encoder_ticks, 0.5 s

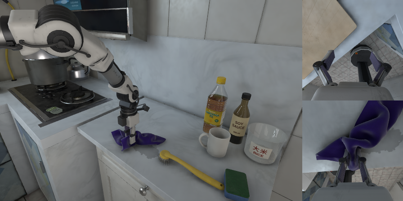R joints 115 71 67 -41 -39 12, 354 -749 24, 0 0 -100, -75 -67 1, 15. L joints 117 0 67 0 -49 0, 679 248 189, 0 0 -100, 0 -100 0, 96. Torso joints 712. Camera -262 -792 497, 90 -7 -42, -7 -100 1
3360,2861,2811,1584,1608,2190,15,3374,2049,2814,2047,1490,2048,96,712

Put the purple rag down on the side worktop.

3337,2824,2825,1619,1627,2199,8,3373,2048,2812,2047,1488,2048,96,712
